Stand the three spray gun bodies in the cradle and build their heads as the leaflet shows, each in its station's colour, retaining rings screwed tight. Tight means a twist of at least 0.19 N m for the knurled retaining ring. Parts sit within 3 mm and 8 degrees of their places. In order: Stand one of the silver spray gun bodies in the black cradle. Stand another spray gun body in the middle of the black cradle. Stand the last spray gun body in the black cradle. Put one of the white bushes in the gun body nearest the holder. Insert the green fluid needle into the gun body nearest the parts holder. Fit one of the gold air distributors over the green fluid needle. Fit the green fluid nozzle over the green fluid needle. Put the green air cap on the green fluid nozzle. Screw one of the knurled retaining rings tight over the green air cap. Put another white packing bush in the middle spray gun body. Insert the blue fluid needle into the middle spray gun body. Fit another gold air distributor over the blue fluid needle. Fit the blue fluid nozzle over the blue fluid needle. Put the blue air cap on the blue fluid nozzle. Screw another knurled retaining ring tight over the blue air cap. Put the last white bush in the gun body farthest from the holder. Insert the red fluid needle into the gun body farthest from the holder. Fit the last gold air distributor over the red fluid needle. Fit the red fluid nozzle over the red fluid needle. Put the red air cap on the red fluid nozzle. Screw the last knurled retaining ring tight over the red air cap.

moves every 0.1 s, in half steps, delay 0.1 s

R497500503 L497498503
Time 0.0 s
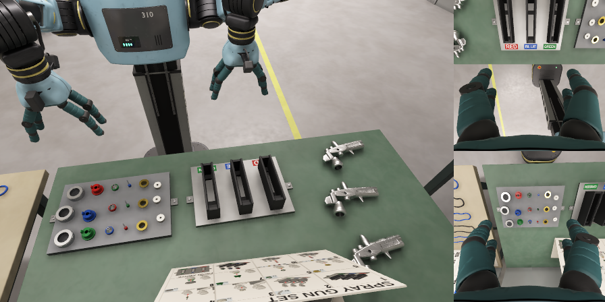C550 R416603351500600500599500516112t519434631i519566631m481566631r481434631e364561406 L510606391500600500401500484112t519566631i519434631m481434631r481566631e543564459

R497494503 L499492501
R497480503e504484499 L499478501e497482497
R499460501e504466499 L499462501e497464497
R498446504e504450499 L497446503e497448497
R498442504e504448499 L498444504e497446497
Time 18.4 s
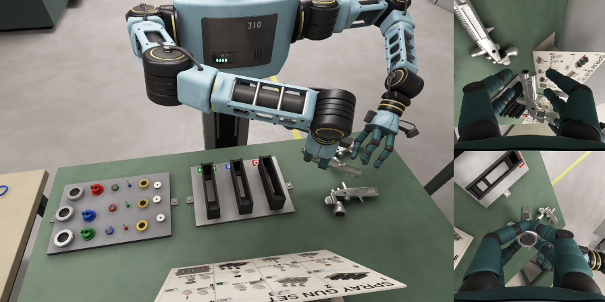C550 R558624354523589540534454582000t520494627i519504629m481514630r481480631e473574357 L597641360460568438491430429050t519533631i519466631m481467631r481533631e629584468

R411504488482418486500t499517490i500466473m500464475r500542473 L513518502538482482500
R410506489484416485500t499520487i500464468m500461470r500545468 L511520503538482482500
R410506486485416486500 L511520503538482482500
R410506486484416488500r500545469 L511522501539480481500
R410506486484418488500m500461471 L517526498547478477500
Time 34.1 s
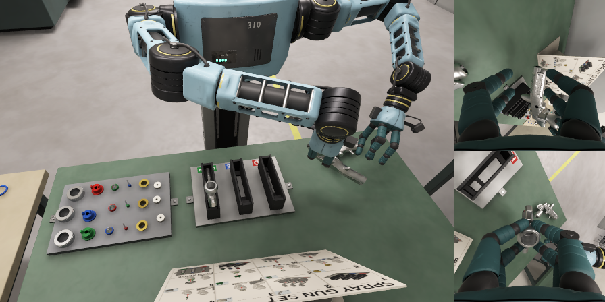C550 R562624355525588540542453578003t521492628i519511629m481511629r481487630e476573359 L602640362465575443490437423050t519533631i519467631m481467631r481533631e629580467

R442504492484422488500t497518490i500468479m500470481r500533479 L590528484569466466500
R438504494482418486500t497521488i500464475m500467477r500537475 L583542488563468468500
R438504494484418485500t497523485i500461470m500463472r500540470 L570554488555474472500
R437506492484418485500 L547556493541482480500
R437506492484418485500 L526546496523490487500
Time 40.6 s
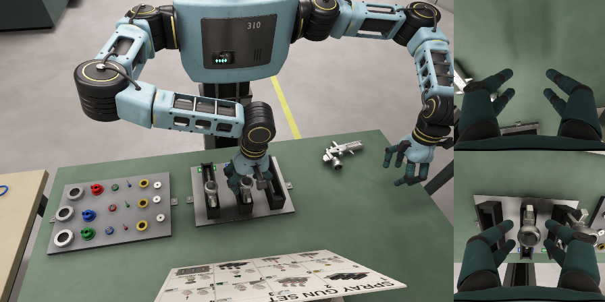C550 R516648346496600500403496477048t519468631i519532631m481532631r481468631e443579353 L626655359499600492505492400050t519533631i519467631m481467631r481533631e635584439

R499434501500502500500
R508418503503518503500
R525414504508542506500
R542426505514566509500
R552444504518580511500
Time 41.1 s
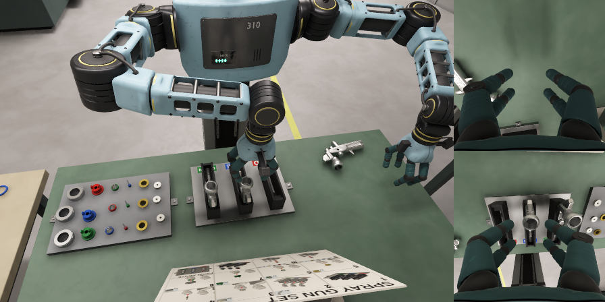C550 R518634346494600503401494491047t519469631i519532631m481532631r481468631e444573353 L626655359499600492505492400050t519533631i519467631m481467631r481533631e635584439

R556460503519584512500
R555470505519586512500
R553472506519586512500e565492509
R551472506519586512500
R552472504518586511500
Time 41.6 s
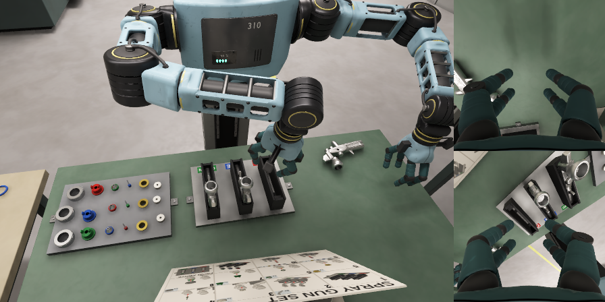C550 R531625347493597523416482551047t519469631i519532631m481532631r481468631e459571354 L626655359499600492505492400050t519533631i519467631m481467631r481533631e635584439

R552472504518586511500
R552472504516588512500
R552472504518588514500
R553472506519586512500
R553472506519586512500
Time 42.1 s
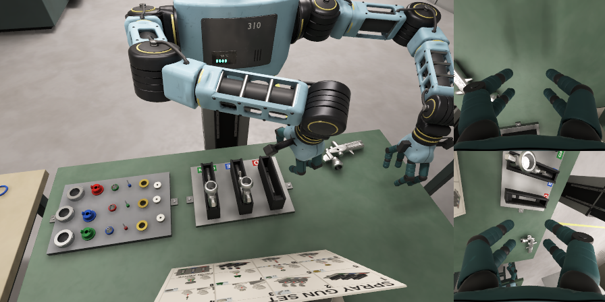C550 R543619348503593537466466588047t519469631i519532631m481532631r481468631e469570357 L626655359499600492505492400050t519533631i519467631m481467631r481533631e634585439

R551472506518586511500
R551472506518588511500
R548474506518584511500
R544476507516576509500
R535480506512560508500
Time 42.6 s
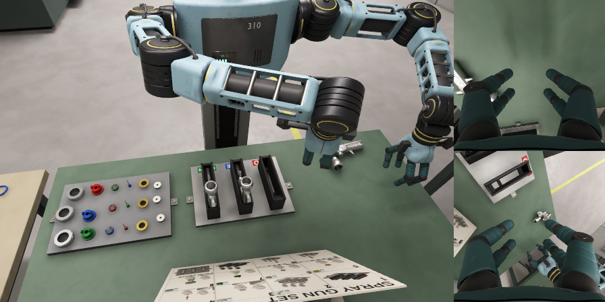C550 R555613349521588542528453584047t519469631i519532631m481532631r481468631e474569358 L626655359499600492505492400050t519533631i519467631m481467631r481533631e634584439

R524486506510544505500
R512490505505528503500
hold
hold
hold
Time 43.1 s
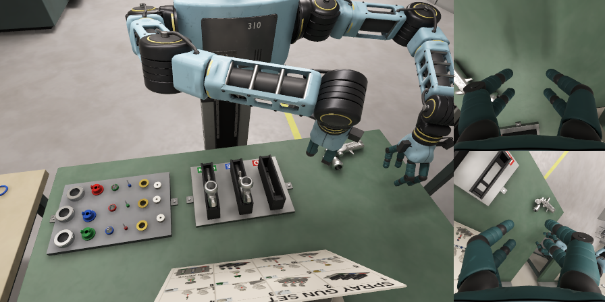C550 R560611349529587540551451571047t519469631i519532631m481532631r481468631e474567359 L626655359499600492505492400050t519533631i519467631m481467631r481533631e634585439

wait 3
R497500503
hold
hold
B497497504
B490488516
R494498505 B480476532
B471465546
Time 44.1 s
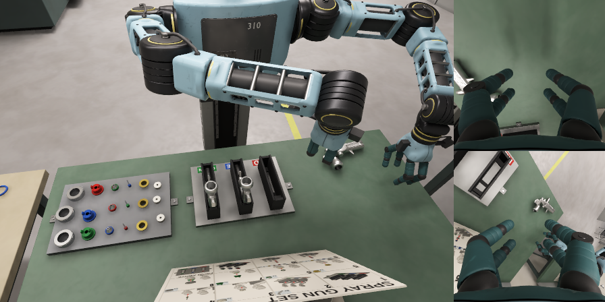C550 R561612351528587541549450571047t519469631i519532631m481532631r481468631e473567359 L627656362499600492507492401050t519533631i519467631m481467631r481533631e633584443

B465459555
B464457557
B468461552
B475469541
B484481525
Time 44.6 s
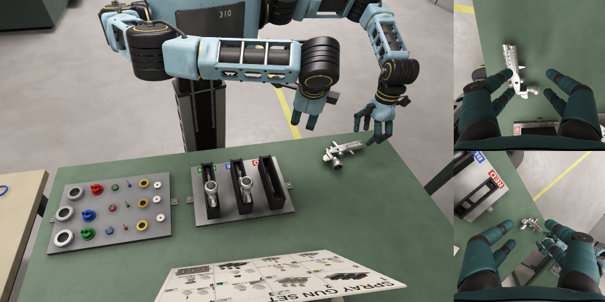C550 R552610377521587545535451580047t519469631i519532631m481532631r481468631e467567367 L615654400501600491525491404050t519533631i519467631m481467631r481533631e608584478

hold
hold
hold
hold
hold
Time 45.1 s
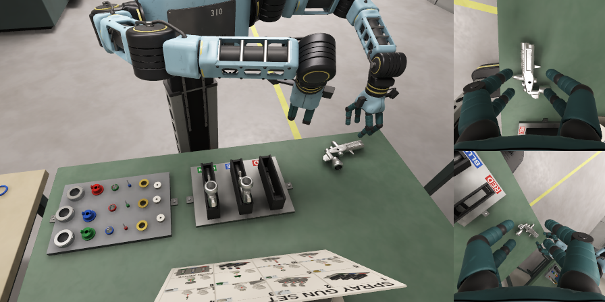C550 R552612381518587546532450581047t519469631i519532631m481532631r481468631e466568369 L614655407501600492530492405050t519533631i519467631m481467631r481533631e602585486

hold
hold
R499500501
hold
hold
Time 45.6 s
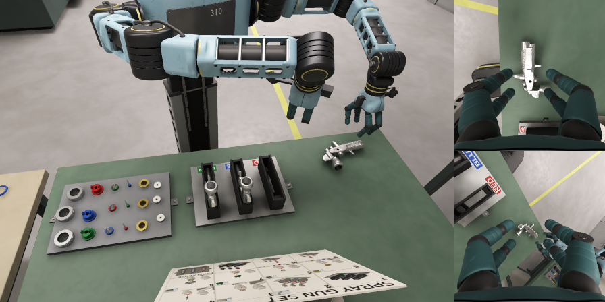C550 R551611381519587546532450581047t519469631i519532631m481532631r481468631e465568369 L613655407501600492529492405050t519533631i519467631m481467631r481533631e602585486

hold
hold
L496510501
L497528500
L497558500
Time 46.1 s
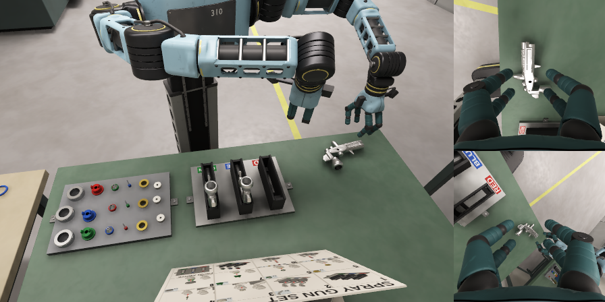C550 R551611381519587546532450581047t519469631i519532631m481532631r481468631e465567369 L613655407501600492529492405050t519533631i519467631m481467631r481533631e602585486

L496584498
L496598498500500497500
L495596497
L496576498
L497552500
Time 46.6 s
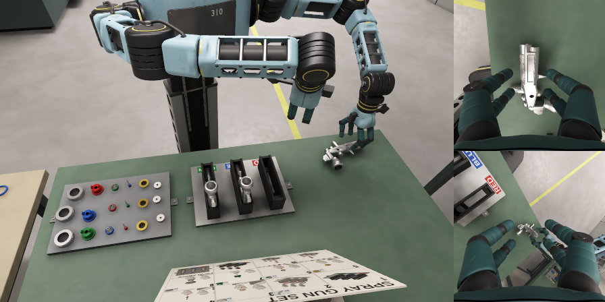C550 R551611381518587546532450581047t519469631i519532631m481532631r481468631e465567369 L613672406501600492529492405050t519533631i519467631m481467631r481533631e602589481

L497528500
hold
hold
hold
Li500500501m500500501
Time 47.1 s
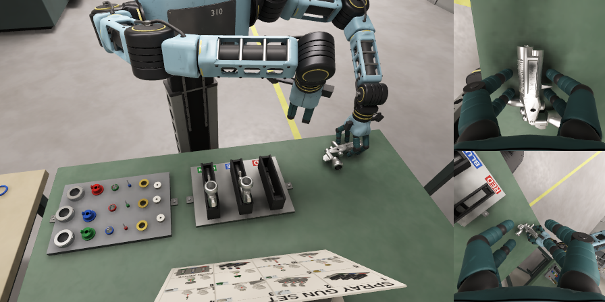C550 R551611381518587546532450581047t519469631i519532631m481532631r481468631e465567369 L613679406502600492529492405050t519533631i519467631m481467631r481533631e602591479

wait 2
Lt500495500i500505500m500505500r500495500
hold
Lt500495500i500505500m500505500r500495500
Lt500495500i500505500m500505500r500495500
Lt500495500i500505500m500505500r500495500
Lt500495500i500505500m500505500r500495500
